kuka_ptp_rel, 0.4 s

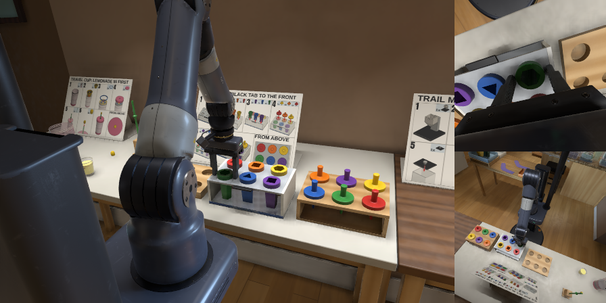R joints -10 40 100 0 40 9, 458 68 100, 0 0 -100, 0 100 0, 61. Torso joints 547. Base. Camera -326 -326 596, 81 39 -43, 41 -91 -6

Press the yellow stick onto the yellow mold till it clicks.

PTP_REL {A1 0.51, A2 -1.89, A3 -0.15, A4 -0.01, A5 2.04, A6 -0.49}
GRIP(65.9)
